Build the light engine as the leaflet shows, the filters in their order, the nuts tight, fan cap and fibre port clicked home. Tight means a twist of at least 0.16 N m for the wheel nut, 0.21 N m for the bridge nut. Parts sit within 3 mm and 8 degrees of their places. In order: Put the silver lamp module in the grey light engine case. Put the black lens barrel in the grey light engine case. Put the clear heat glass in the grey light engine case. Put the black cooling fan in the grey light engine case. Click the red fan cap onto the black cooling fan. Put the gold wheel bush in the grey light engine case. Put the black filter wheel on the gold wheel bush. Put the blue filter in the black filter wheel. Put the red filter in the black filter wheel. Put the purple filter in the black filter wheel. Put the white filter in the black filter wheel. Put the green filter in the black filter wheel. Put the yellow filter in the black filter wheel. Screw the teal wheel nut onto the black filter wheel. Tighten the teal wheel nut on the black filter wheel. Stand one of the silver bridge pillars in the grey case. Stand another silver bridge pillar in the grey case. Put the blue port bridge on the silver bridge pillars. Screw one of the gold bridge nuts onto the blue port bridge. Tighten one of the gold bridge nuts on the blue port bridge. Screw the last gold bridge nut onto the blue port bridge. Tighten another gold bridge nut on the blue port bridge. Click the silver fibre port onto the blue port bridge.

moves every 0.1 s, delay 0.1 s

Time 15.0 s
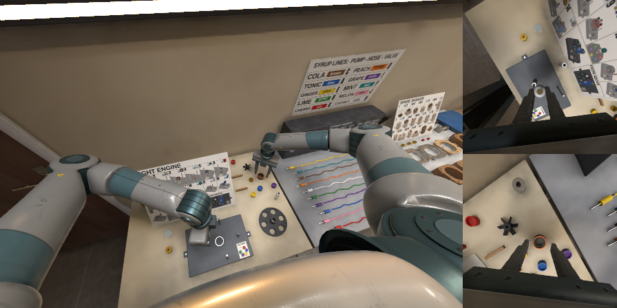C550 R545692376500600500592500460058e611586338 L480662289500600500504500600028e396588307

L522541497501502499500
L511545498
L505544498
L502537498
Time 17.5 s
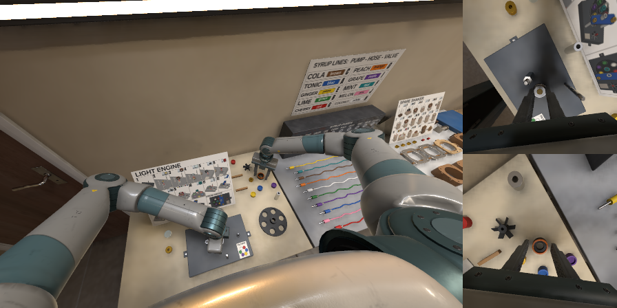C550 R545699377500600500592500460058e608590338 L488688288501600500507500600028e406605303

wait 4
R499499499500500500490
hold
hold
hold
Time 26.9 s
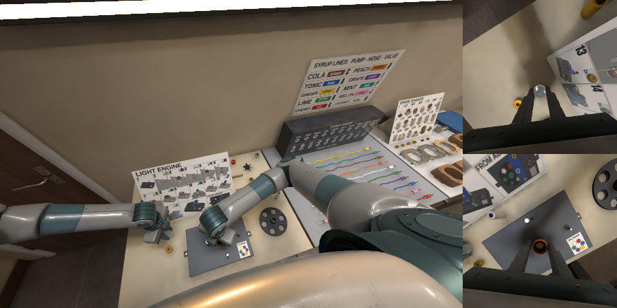C550 R489687288500600500592500460053e560621334 L427699297500600500507500600029e359588272

R501491499 L501491499
R502482500 L503483500e498489504
R508473503 L512475501e502488511
R516469508500499500504 L524471504
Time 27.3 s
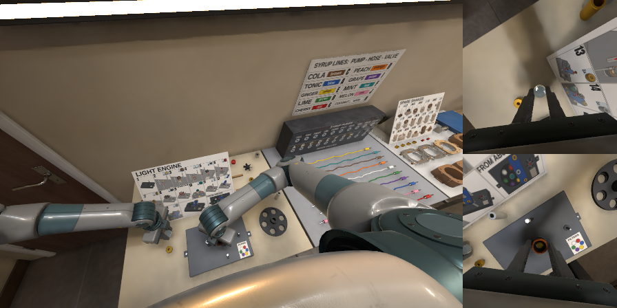C550 R489685288500600499592499460046e559620334 L428697297500600500506500600029e358587272

R530477518500497500500 L539469507
R542487527500496500500 L552467509
R553498534500496500500 L560466508e536501544
R557502538500496500505 L563465504e541500546
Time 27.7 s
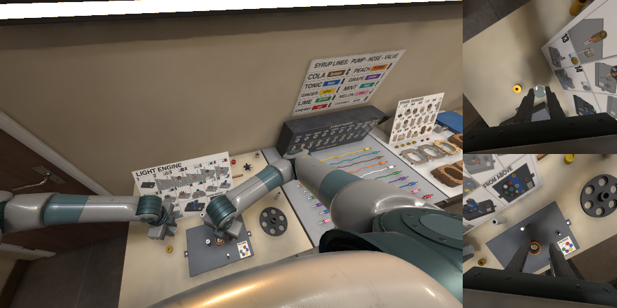C549 R496677293500600500592500462050e568614339 L438687299500600501506499600029e363585280

R556504542500495500500 L563465499
R551504547500495500500 L562466492
R544505553501495500500 L561467485
R537506559501495500506 L560469480
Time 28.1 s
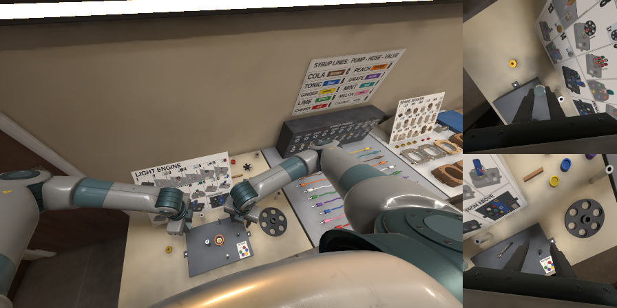C550 R513678306500600499594500467055e590603340 L457676300500600500506500600029e376586294

R528506564500495500500e537464501 L559470477
R521506567500495500500e525468503 L557475476
R514505568500495500500e513473506 L551488478
R508505569501495500506 L543505480
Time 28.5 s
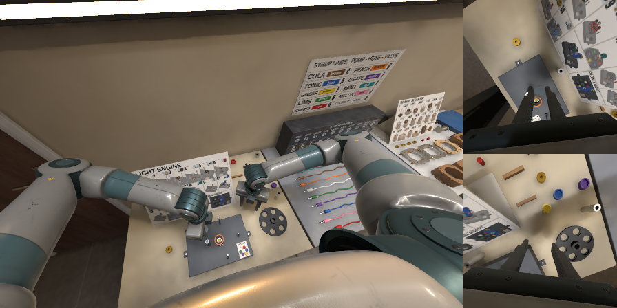C550 R523681326500600499596500472061e604592340 L476667294500600501506499600029e393589306

R503505569501495500500 L531522485
R501506570501495500500 L519532490e521524496
R501506569501495500500 L509534494e509519493
R501506569501495500505 L504529497
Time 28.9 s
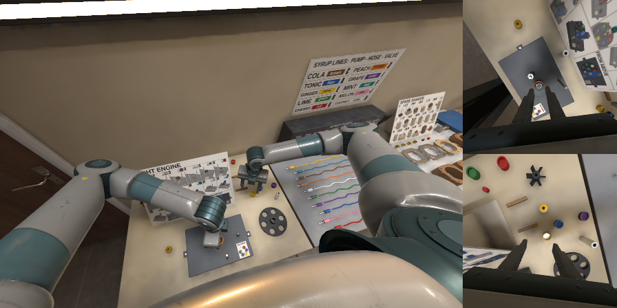C550 R525682346500600499597500477067e604586342 L487670289500600500506500600029e406596308

R502505568501496500500 L501519498
R502505568501496500500
R502504568501496500500
R502504565501495500504
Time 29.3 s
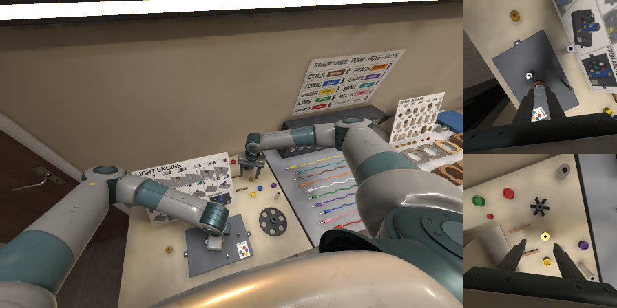C550 R526685371500600499599499483072e599584345 L489679288500600500507500600029e408600306

R502507555501496500500
R502510542501497500500
R501515525
R501517511
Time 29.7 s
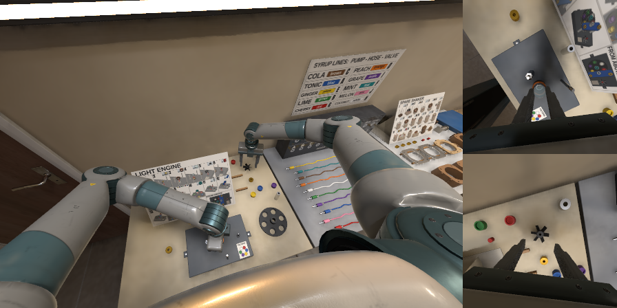C550 R526688390500600499599500488076e592585348 L489679288500600500507500600029e408600306

R500513502
R500507499
hold
hold
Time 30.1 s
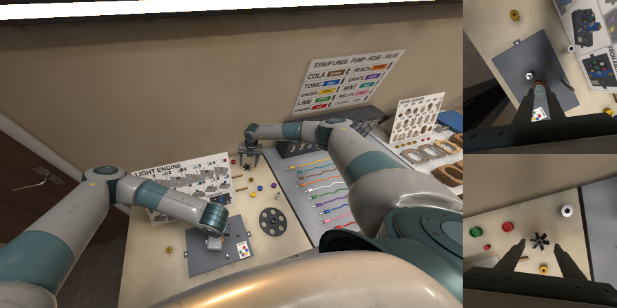C550 R527693393500600499599500488076e589587348 L489679288500600500507500600029e408600306

hold
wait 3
R498498499 L498500498
hold
hold
